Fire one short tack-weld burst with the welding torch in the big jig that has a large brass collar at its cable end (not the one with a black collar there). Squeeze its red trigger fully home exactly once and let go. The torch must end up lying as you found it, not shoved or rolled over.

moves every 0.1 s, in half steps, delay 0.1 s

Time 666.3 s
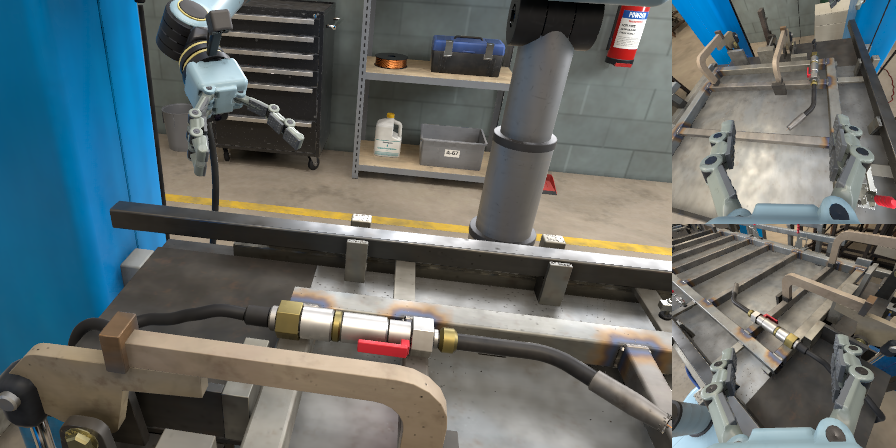C529 R479559395550548428418501443104e468510511 L616543341414550489501523597104e668528426

hold
R509502494502494501500
R523506482502486504500
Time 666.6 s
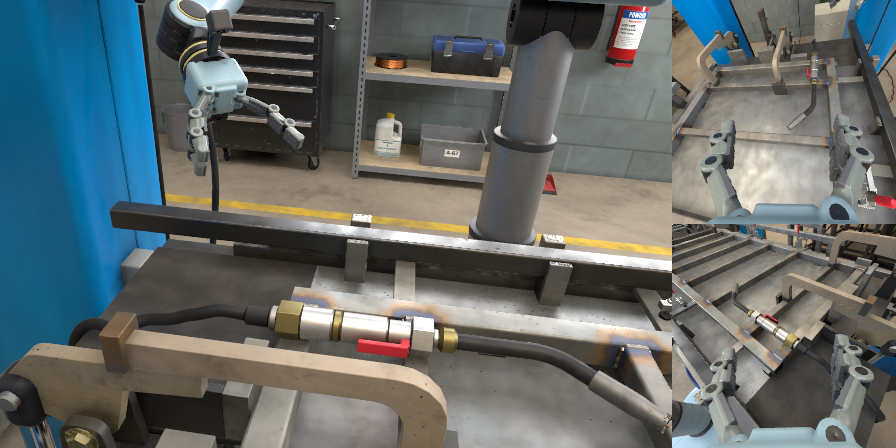C529 R479559395551548429418501443104e468510511 L616543342414550489501523597104e668528426

R536512467503478507500
R549516456503470510500
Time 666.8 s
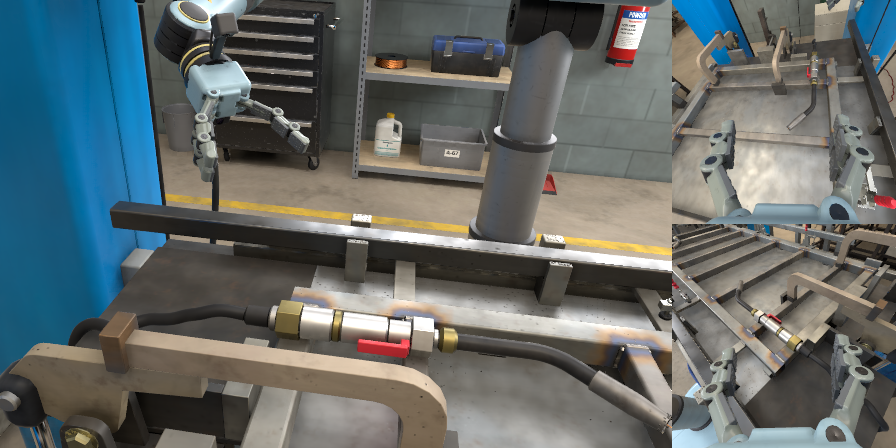C529 R482560392554550432422500437104e470514508 L615543342414550489501523597104e668528426

R556518449503466510500
R559520446506466509500 L502498501
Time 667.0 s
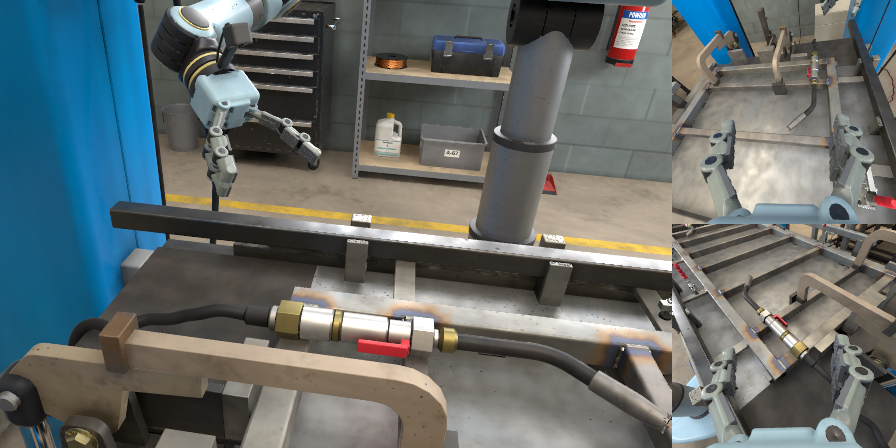C529 R487562387561552440430498428104e475521500 L615543341414550489501523597104e667528426

R561520446506464509500
R561518446506464509500
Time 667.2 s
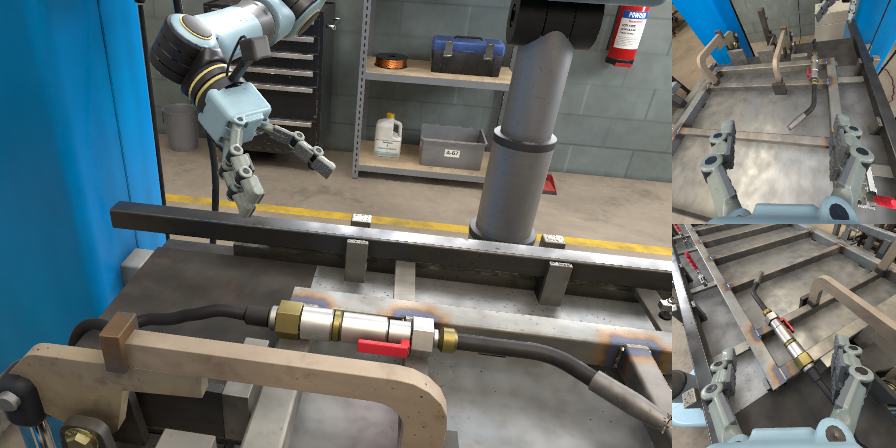C529 R494564381566555449440498420104e482527488 L615543341414550489500523597104e668528426

R560516447506464509500
R559516449506466512500
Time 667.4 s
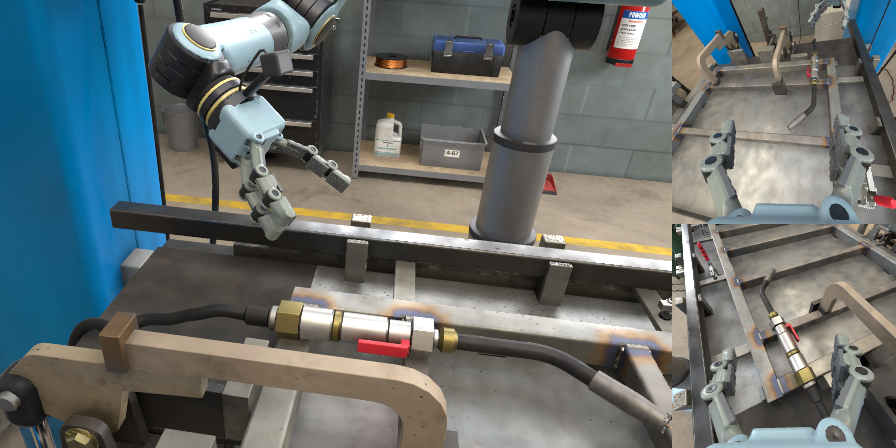C529 R500567375571558460452498412104e488529475 L616543341414550489500523597104e668528427

R554516453506468512500
R547514460506474512500
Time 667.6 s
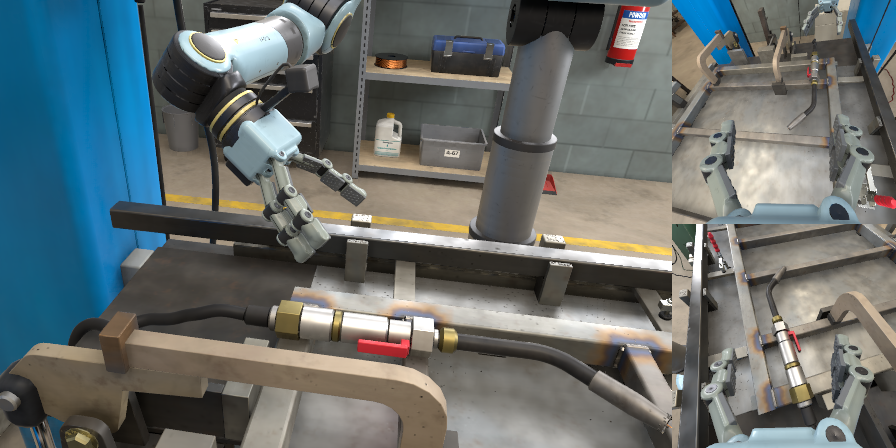C529 R506569369573562471464499407104e495528462 L616543341414550489500523597104e668528427

R536508471505480511500
R524506480503486507500
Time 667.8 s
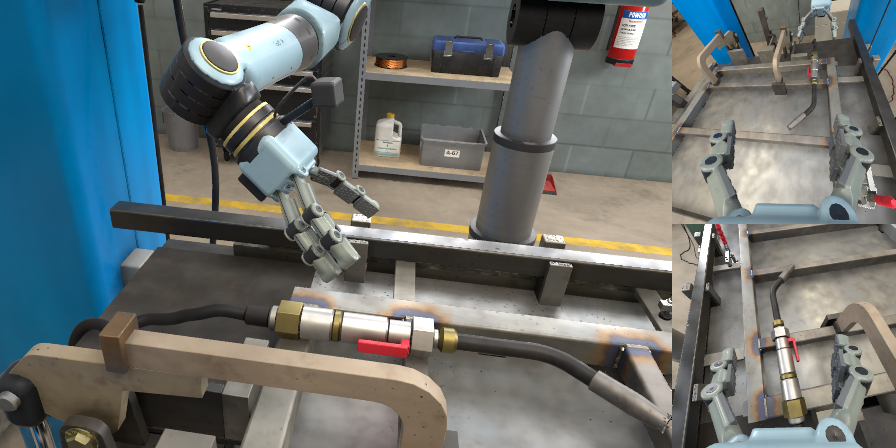C529 R511570365573565479473500404104e500524452 L616543341414550489500523597104e668528427

R513502489502492504500
hold
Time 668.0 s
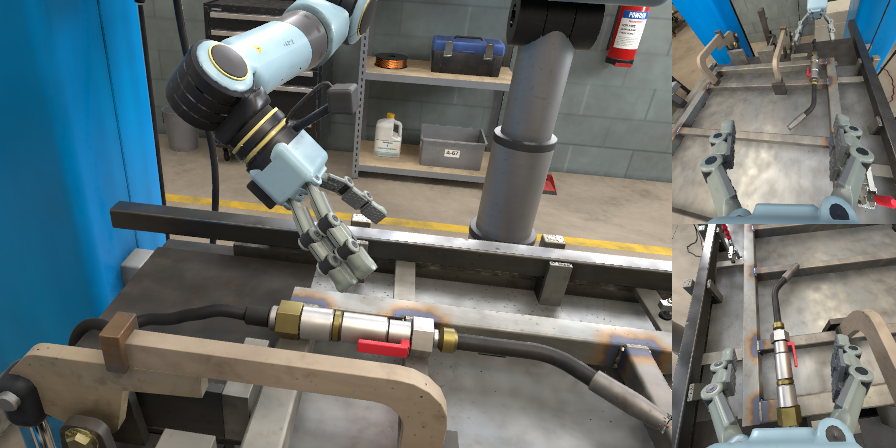C529 R513571363573566483478500403104e503521446 L616543341414550489501523597104e668528427

hold
hold
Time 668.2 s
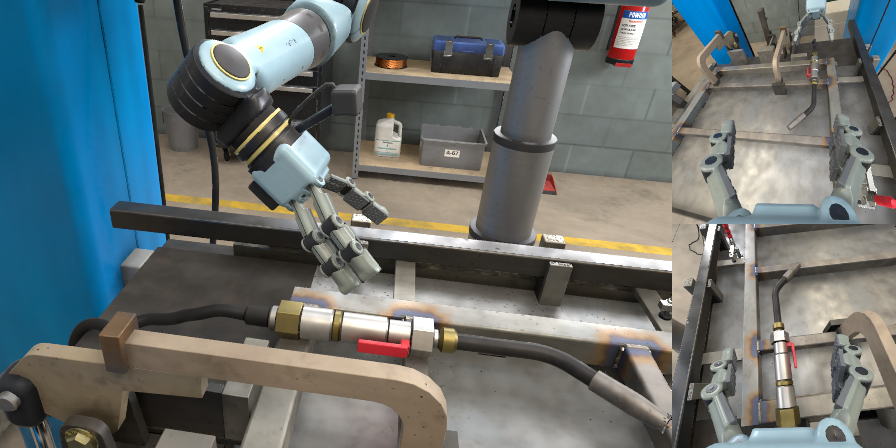C529 R514571363573567484478500402104e503520445 L616543341414550489501523597104e668528427

hold
R502500501
R502504501
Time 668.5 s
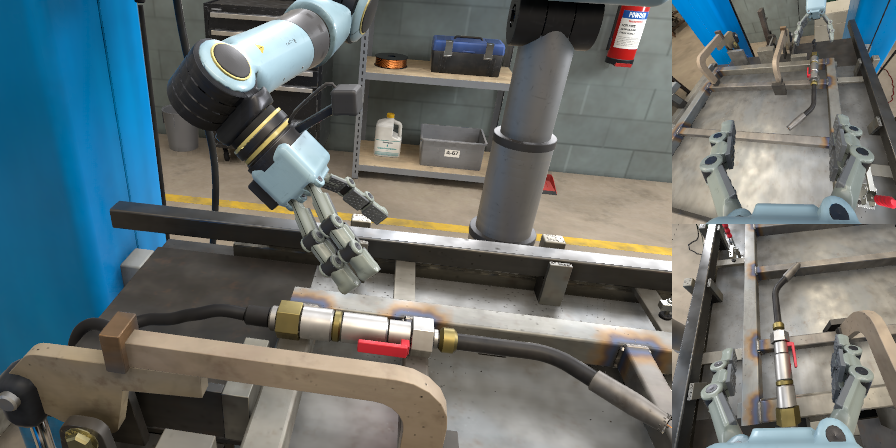C529 R513571363573567484478500402104e503521445 L616543342414550489501523597104e668528426

R500512500e500514503 Le501512498
R499520502e499526502 L500498500e501520496
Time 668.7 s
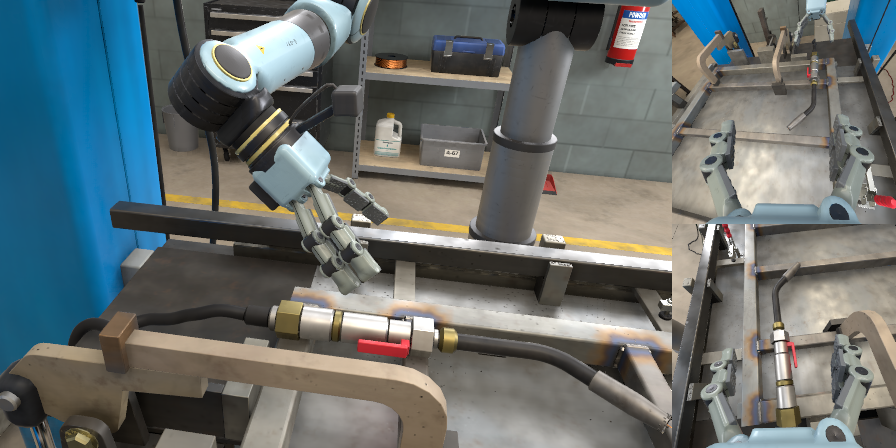C529 R514571363573567484478500402104e503521445 L616543341414550489501523597104e668528426

R499528502e499534502 Le502526494
R500532500e500534500 Le503526492
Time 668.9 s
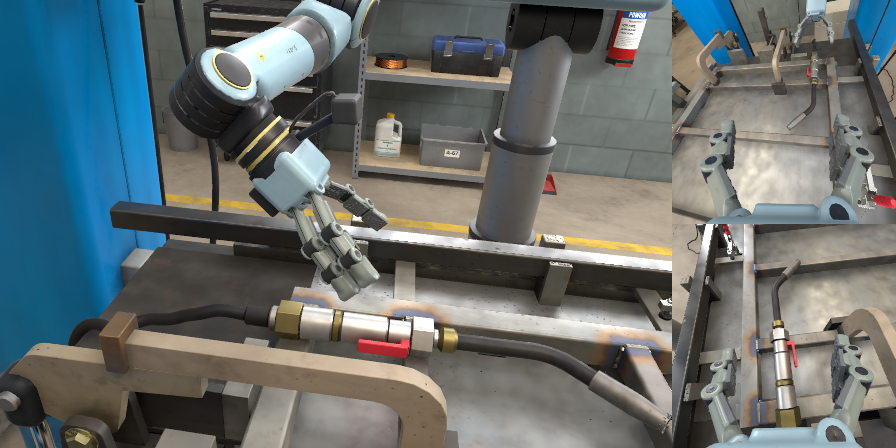C529 R514573363573567484478500402104e503523445 L616543341414550489500523597104e668530426

R500536500e500538500 Le503530492
R502536501e502540501 Le503530492
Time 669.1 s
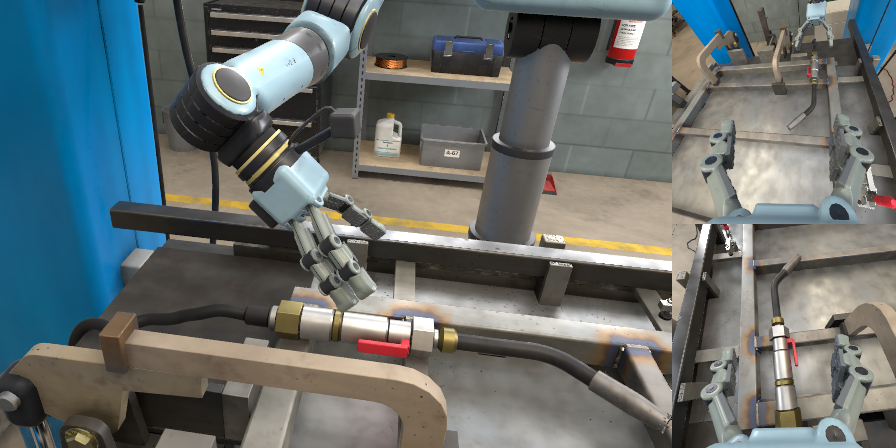C529 R513577363573567484478500402104e503527445 L616543341414550489501523597104e668533425

R502534501e500538503 Le503528492
R500532500e500534500 Le503526492
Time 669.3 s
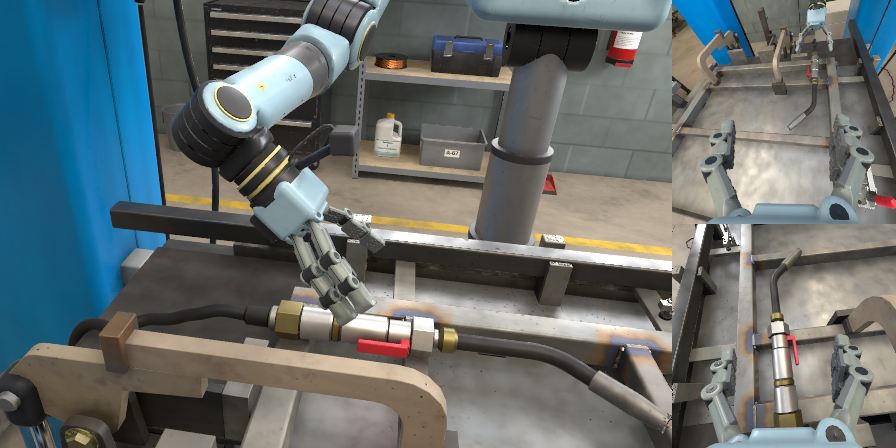C529 R514581363573567484478500402104e503531445 L616543341414550489500523597104e668537424

R500526500e500530500 Le503522492
R500520500e499522502 L502500501e502516494
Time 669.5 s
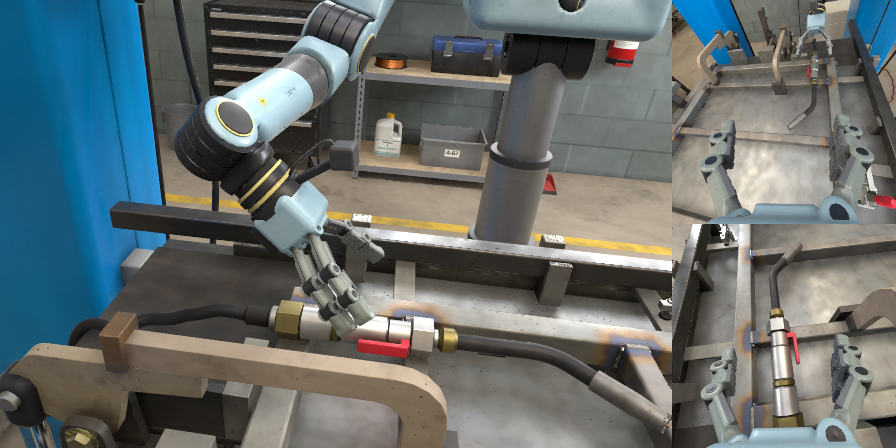C529 R514585363573567484478500402104e503535445 L616543341414550489500523597104e668539423

R499512502e499514502 Le501510498
hold
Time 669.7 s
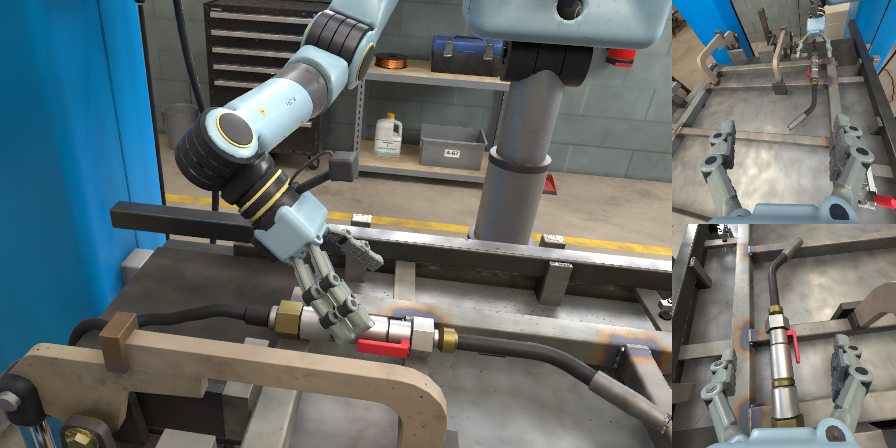C529 R514587363573567484478500402104e503538445 L616543341414550489501523597104e669541423

hold
R502502501500500500490
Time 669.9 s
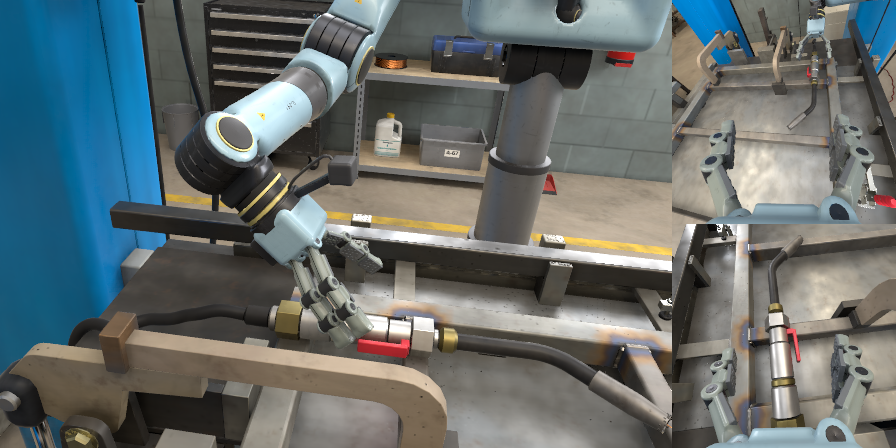C529 R513588363573567484478500402104e503539445 L616543341414550489501523597104e669542423

R504514501
R509526501499500502480
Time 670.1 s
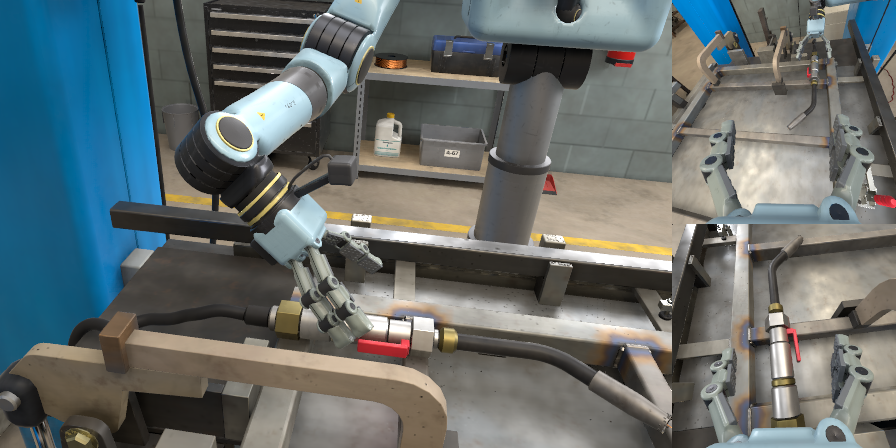C529 R514588363573567484478500402104e503539445 L616543341414550489501523597104e669542423

R513536502
R514540501500500500489
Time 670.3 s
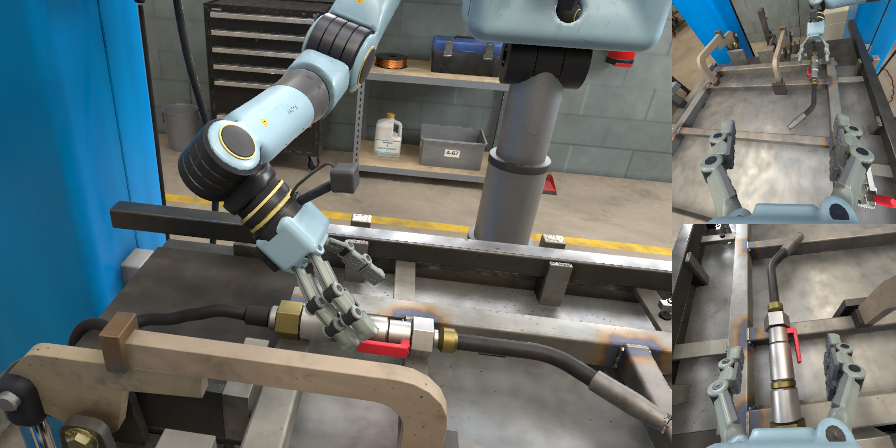C529 R514591363573567484478500402085e504539445 L616543341414550489501523597104e669542423

R514534498
R513528499499502502486
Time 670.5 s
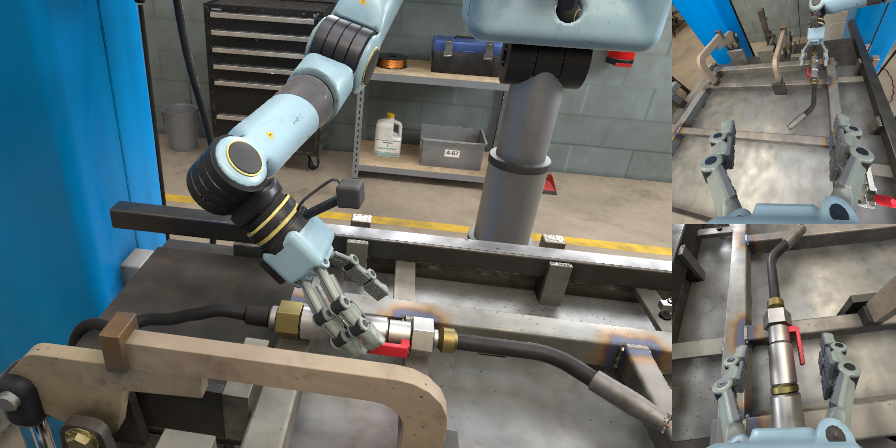C529 R516595363573567484478500402078e505539444 L616543342414550489501523597104e669542423

R507520500
R504514501
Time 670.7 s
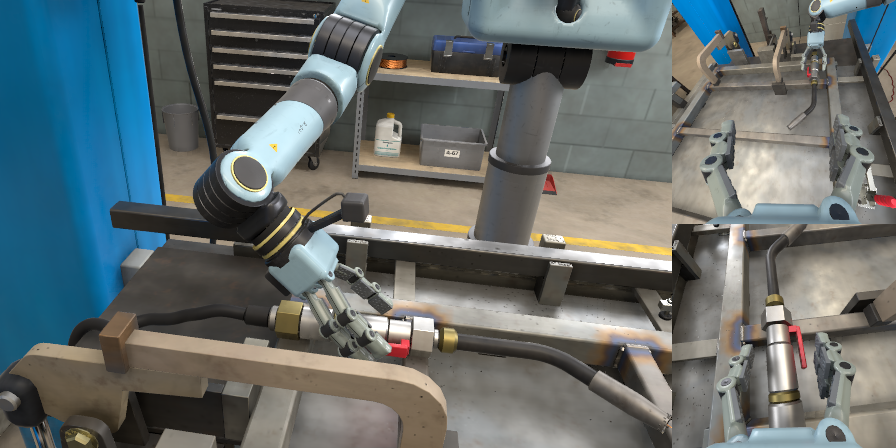C529 R517599363572567483478500403068e506539443 L616543341414550489501523597104e669542423

R503506500
hold
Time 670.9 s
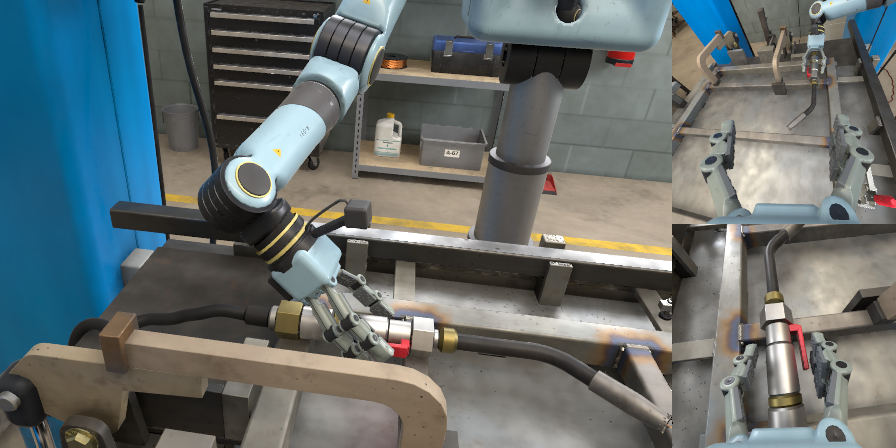C529 R518600363572567483477499403064e507538443 L616543342414550489501523597104e669542423

hold
hold
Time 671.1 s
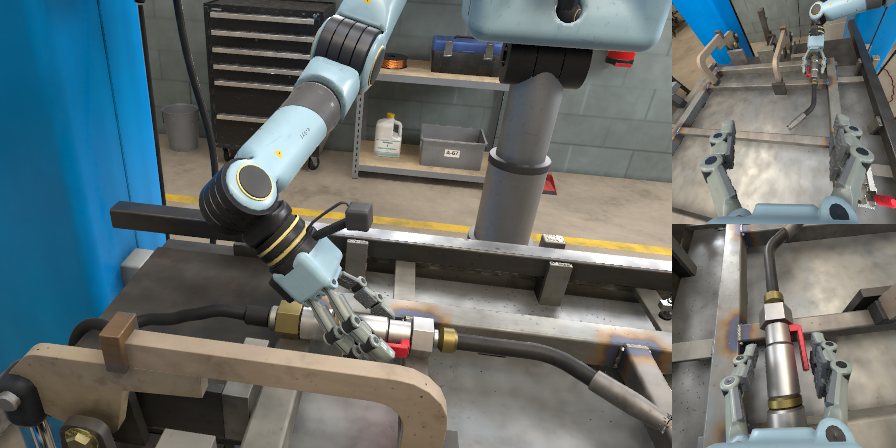C529 R518601363572567483477499403064e507538443 L616543341414550489501523597104e669542423

R500500500500500500475
hold
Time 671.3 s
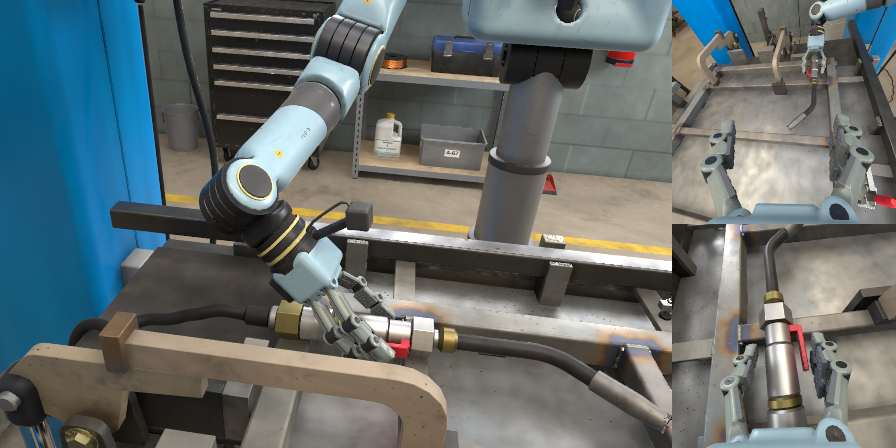C529 R518601363572567483477499403064e507538443 L616543341414550489501523597104e669542423

R502498501
hold
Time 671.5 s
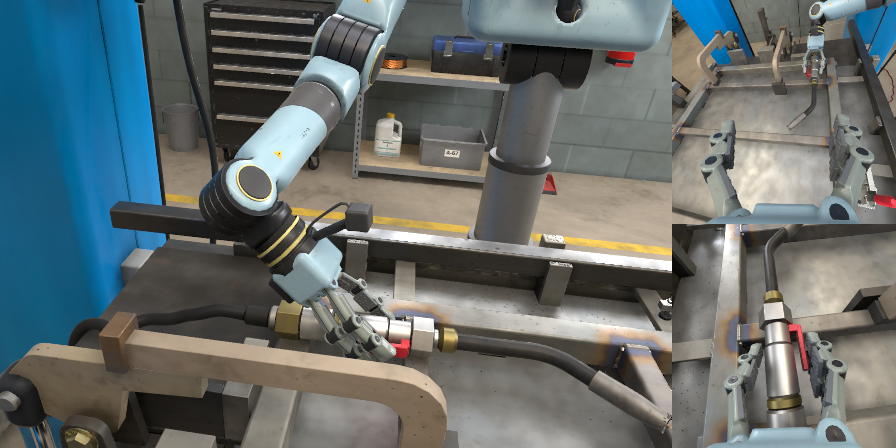C529 R518601363572567483477499403048e507538443 L616543341414550489501523597104e669542423

hold
hold
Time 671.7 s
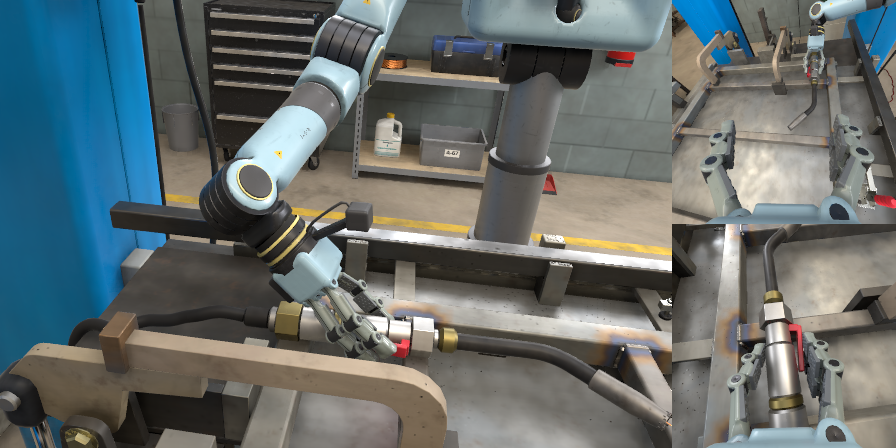C529 R518601363572567483477499403045e507539443 L616543341414550489501523597104e669542423

R502498501500498500492
hold
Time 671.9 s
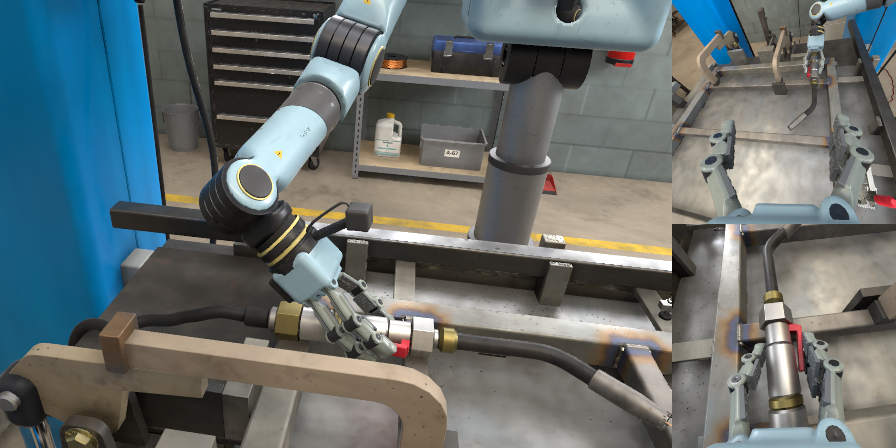C529 R518601363572567483477499403044e507539443 L616543341414550489501523597104e669542423

hold
hold
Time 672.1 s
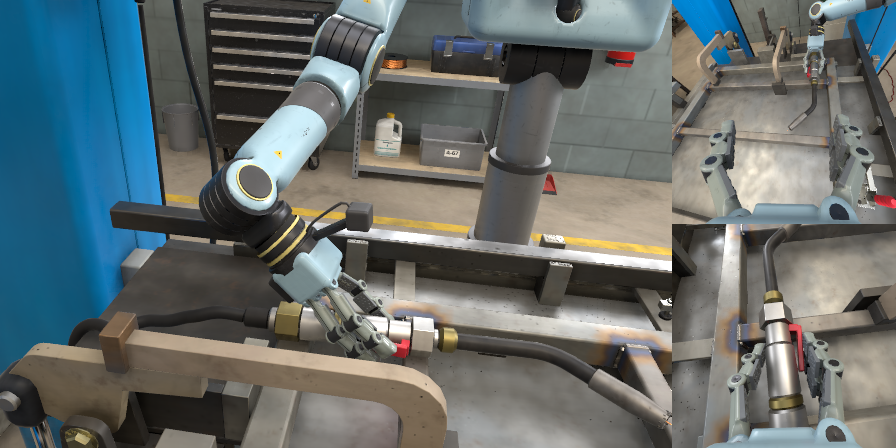C529 R518601363572567483478499403044e507538443 L616543341414550489501523597104e669542423

hold
R502498501500500500515
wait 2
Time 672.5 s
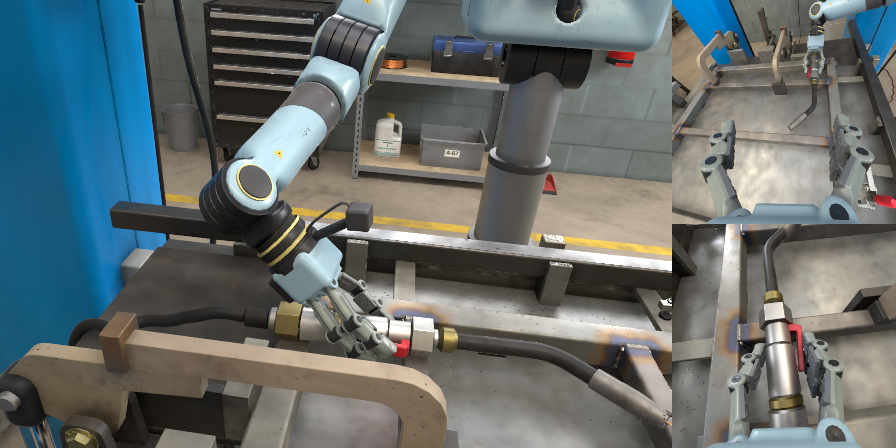C529 R518601363572567483478499403045e507538443 L616543341414550489501523597104e669542423

hold
hold
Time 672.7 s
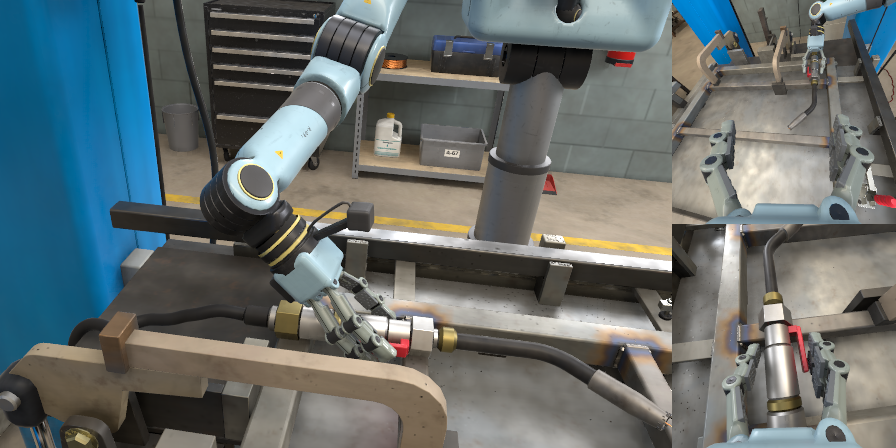C529 R518601363572567483478499403060e507538443 L616543341414550489501523597104e669542423

hold
R494490501500500500506
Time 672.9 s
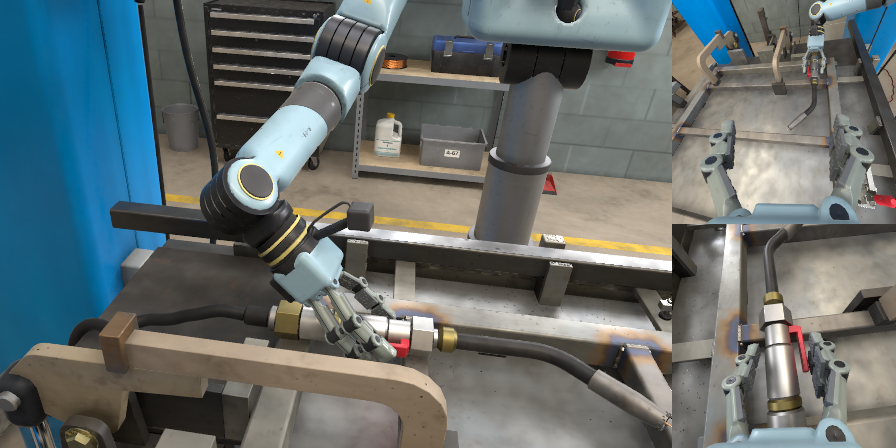C529 R518601363572567483478499403060e507538443 L616543341414550489501523597104e669542423

R488474503
R479450509500500500524
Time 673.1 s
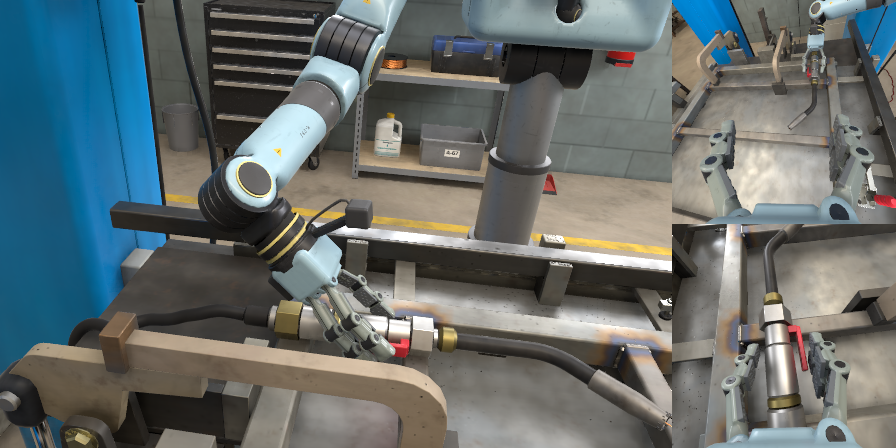C529 R518599363572567483478500403064e507538443 L616543341414550489501523597104e669542423

R471426513
R470412521501500498532
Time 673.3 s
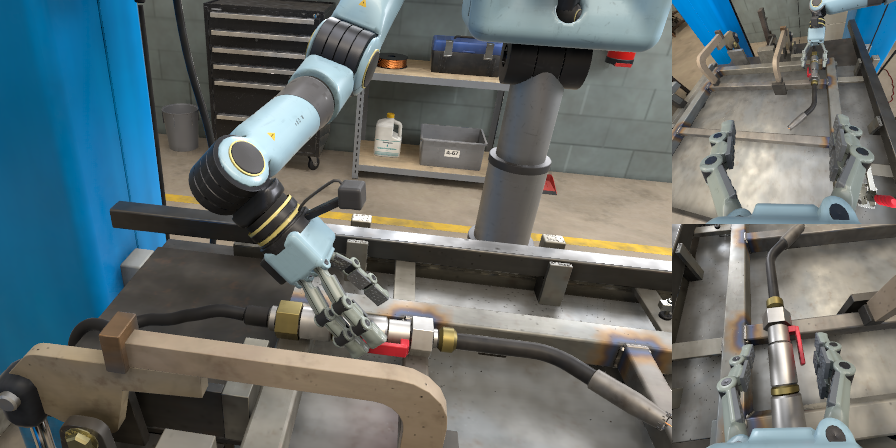C529 R515593364572568483477499403077e505540445 L616543341414550489501523597104e669542423

R477412535
R488424543
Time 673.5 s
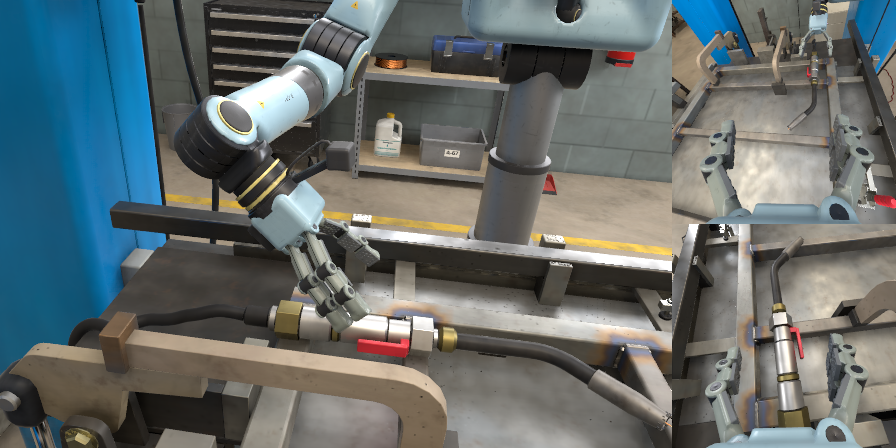C529 R512583366572568483477500403102e502541449 L616543341414550489501523597104e669542423

R500446542
R505468531
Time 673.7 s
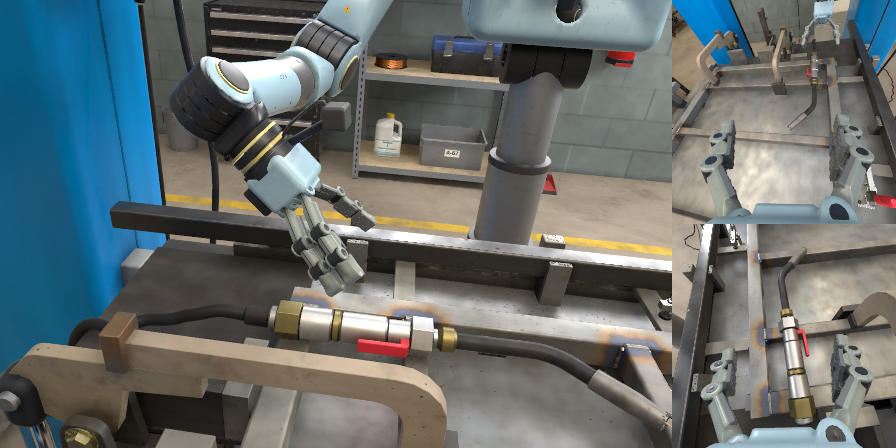C529 R511576371571568483477499403103e498543455 L616543341414550489501523597104e669542423

hold
hold
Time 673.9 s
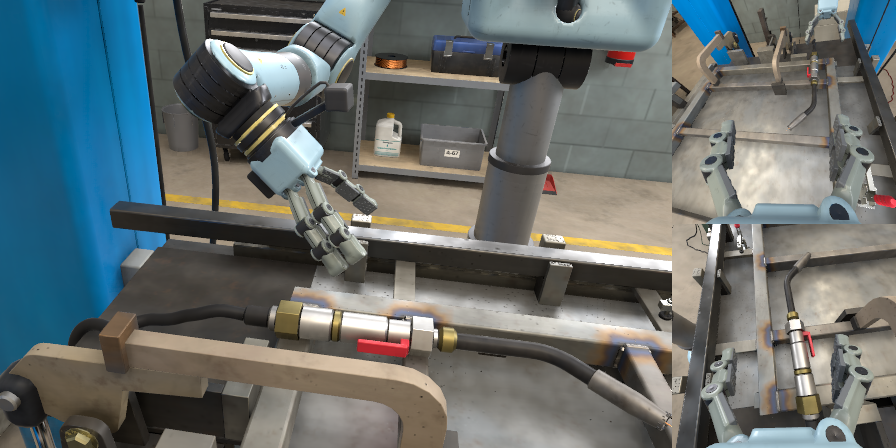C529 R511573374571568483477500403103e496544458 L616543342414550489501523597104e669542423

hold
hold
